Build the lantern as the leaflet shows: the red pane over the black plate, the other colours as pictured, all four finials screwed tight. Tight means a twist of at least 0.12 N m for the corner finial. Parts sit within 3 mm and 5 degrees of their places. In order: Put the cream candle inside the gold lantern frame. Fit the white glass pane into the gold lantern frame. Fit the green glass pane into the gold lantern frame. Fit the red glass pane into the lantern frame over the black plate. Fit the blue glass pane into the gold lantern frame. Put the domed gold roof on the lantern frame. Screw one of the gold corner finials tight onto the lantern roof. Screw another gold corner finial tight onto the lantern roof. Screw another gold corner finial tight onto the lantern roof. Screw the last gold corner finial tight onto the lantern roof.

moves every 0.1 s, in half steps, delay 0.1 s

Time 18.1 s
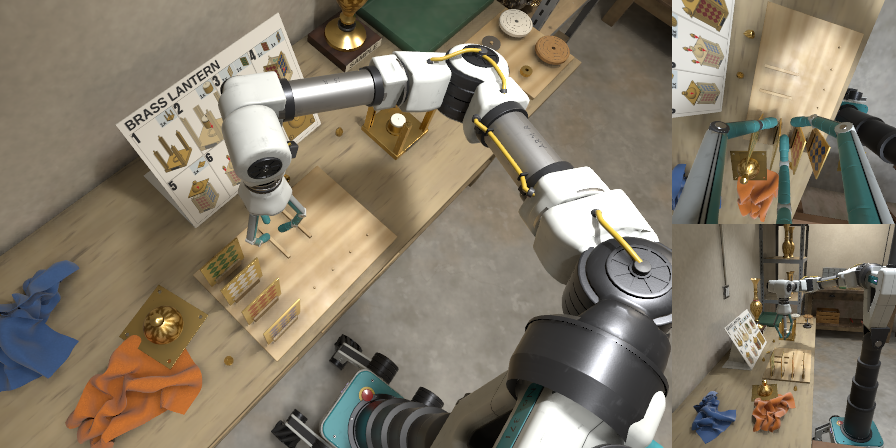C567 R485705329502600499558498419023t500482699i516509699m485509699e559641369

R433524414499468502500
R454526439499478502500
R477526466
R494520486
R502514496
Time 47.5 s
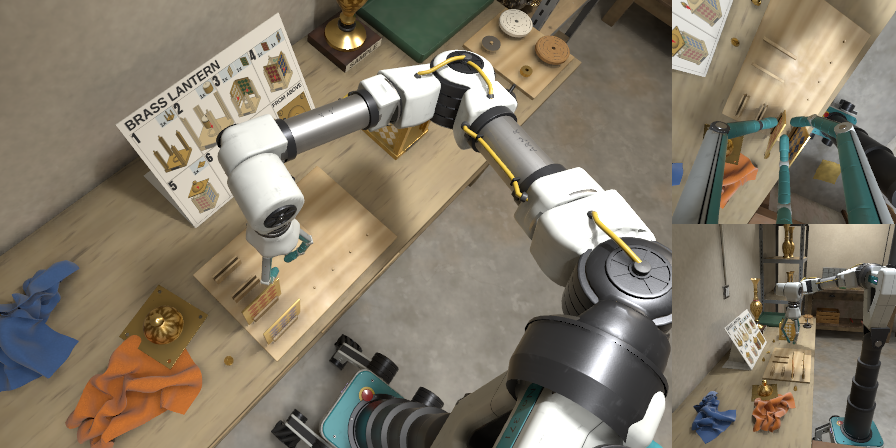C567 R490707312502600500572499431023t500482700i516509699m485509699e558643367

R466526430
R483524463
R495518484
R500512496
R501506498
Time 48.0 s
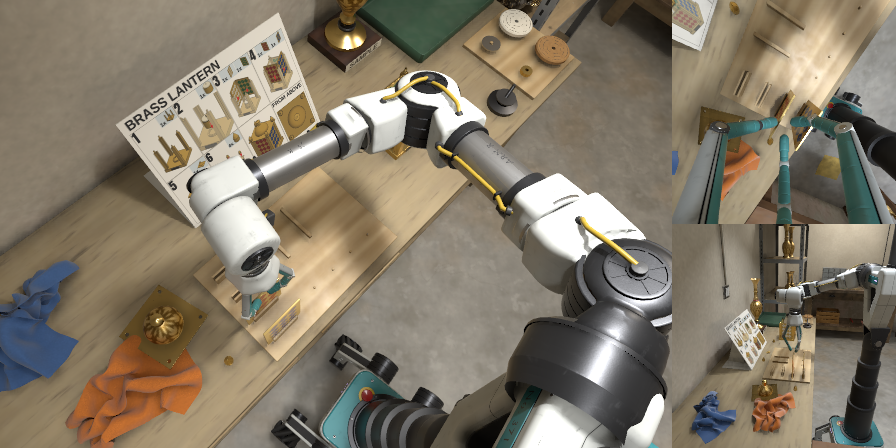C567 R486712303501600498572498431023t500482700i516509699m485509699e551647363

hold
hold
R501498498
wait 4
R501500498
hold
hold
R496514498501498498500
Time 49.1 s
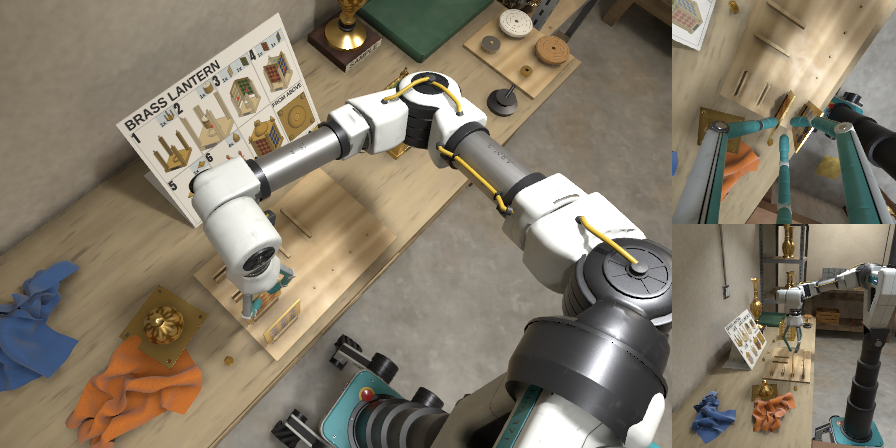C567 R486712304501600498572498431023t500482700i516509699m485509699e551647363

R495528497499498497500
R493544496499496497500
R496550496
R499546497
R501536498500500500500
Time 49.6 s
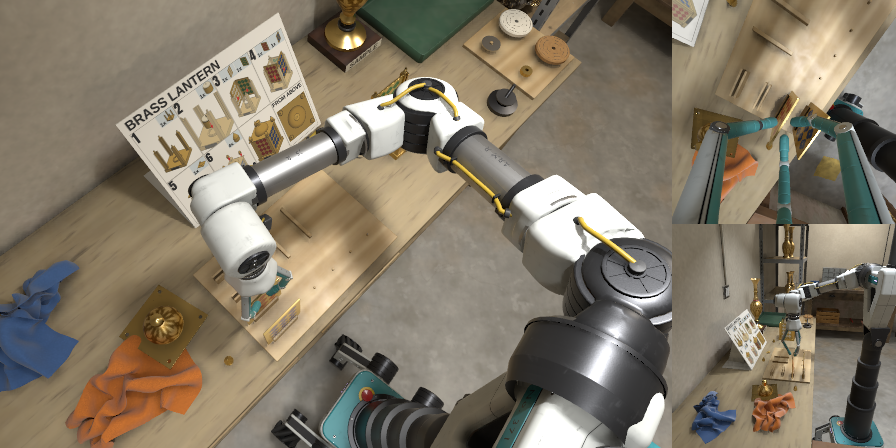C567 R485720304503600498573497432023t500482700i516509699m485509699e551651361

R499520497
R500510496
hold
hold
Rt500503500i498499500m501499500
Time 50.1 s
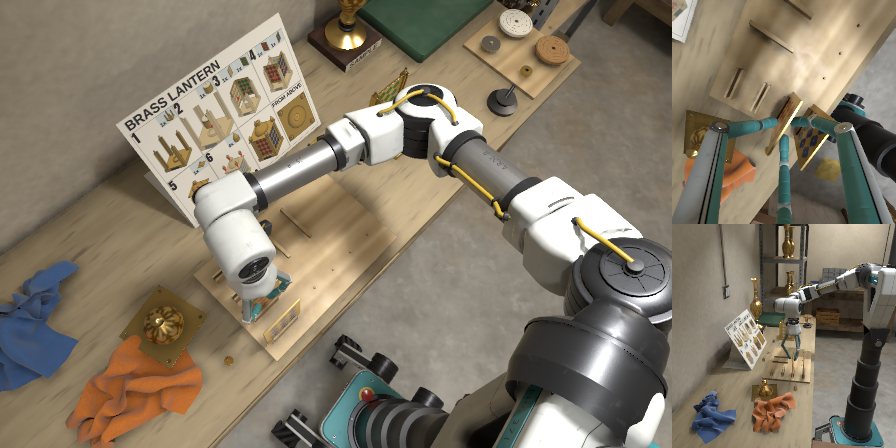C567 R485724304503600498573496432023t500482700i516509699m485509699e551652361

R501498498t500505500i496498500m503498500
Rt500505500i496498500
Rt500505500i496498500m503498500
Rt500505500i496498500m503498500
Rt500505500i496498500m503498500
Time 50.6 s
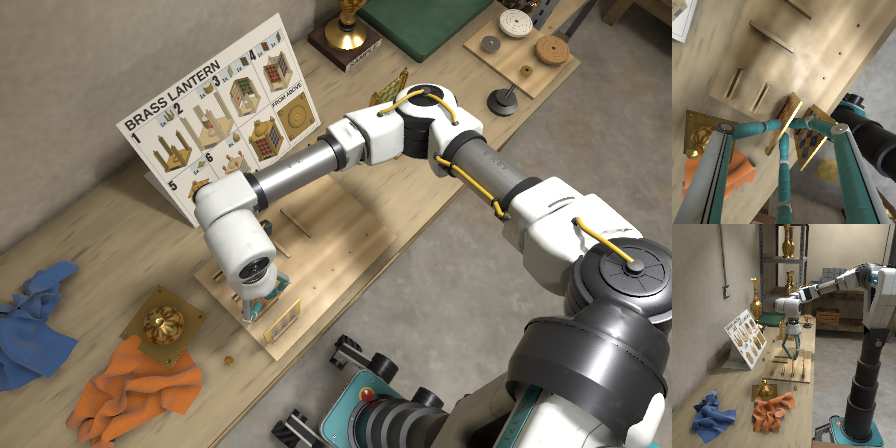C567 R485724304503600498573497432010t500490700i510506700m489506699e552652361

Rt500505500i496497500m503498500
Rt500500499i495497500m504498501
Rt500499499i495496499m499500500
Ri495496500
Rt500511497i489493495m511493495
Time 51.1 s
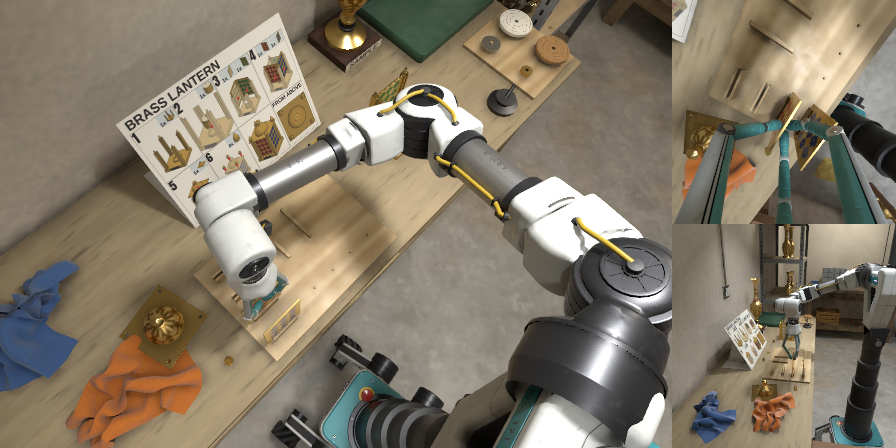C567 R485724304503600498573497432006t500489699i505504700m490506699e552652361

Rt500521492i479487488m523487489
Rt500527488i472482482m530483484
Rt500525489m528483485
hold
R499486497t500523490i474482484
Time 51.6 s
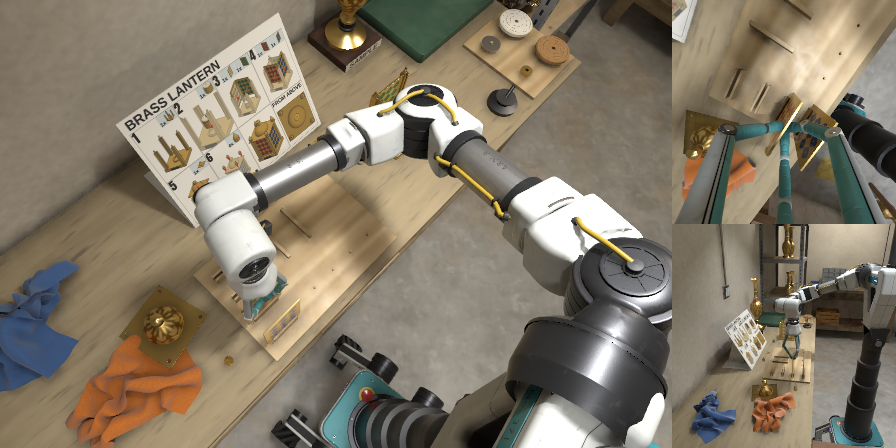C567 R485724304503600498573497432000t500493698i502504699m495504698e552652361

R499462497t500524490
R508438506
R522420522
R541418547
R562426573
